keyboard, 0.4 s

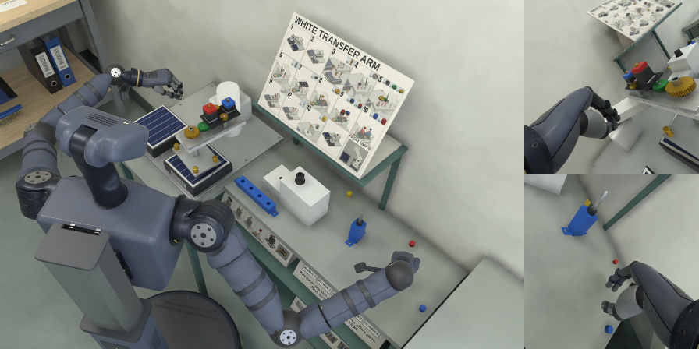R 381 1277 630, 19 98 -5, 32 -2 95, 25, tips 15 27 124, 23 67 125, 6 67 125, -10 41 66, -21 39 59. L -313 1114 1248, 51 85 9, -84 52 -13, 0, tips 11 -40 124, 23 -48 125, 6 -51 125, -10 -41 61, -22 -40 55. Base. Camera 2101, -1 78 62, 100 2 0

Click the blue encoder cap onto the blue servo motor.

R> d56 f26 s53 k2 e7 l4
